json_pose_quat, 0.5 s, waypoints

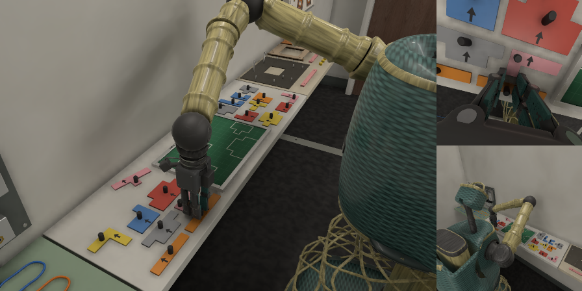R 527 268 26, 0 -1 -100, -12 -99 1, 24. Camera 242 836 657, 30 -76 -57, -93 -37 1
{"arm": {"position": [0.527, 0.268, 0.026], "rotation": [0.003, 0.998, -0.061, -0.001], "gripper": 0.024}}

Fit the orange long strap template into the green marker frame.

{"arm": {"position": [0.527, 0.268, 0.025], "rotation": [0.002, 0.998, -0.061, -0.001], "gripper": 0.009}}
